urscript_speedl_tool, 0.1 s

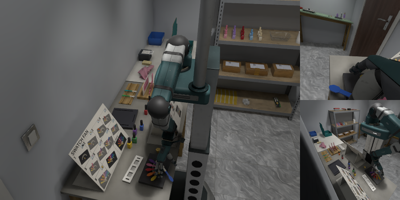R 68 1124 852, 28 90 -33, -75 -2 -67, 96, tips 15 -12 123, 21 101 126, 4 106 126. Base. Camera 1193, -2 60 80, 100 3 0

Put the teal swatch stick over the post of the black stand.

speedl(in_tool([0.026, 0.012, 0.004, 0.63, -0.95, -0.92]), a=5)
rq_move(0)
set_thumb([0.000, 0.000, 0.000])
set_index([0.000, 0.000, 0.000])
set_middle([0.000, 0.000, 0.000])
set_base([0.000, 0.000, 0.00])
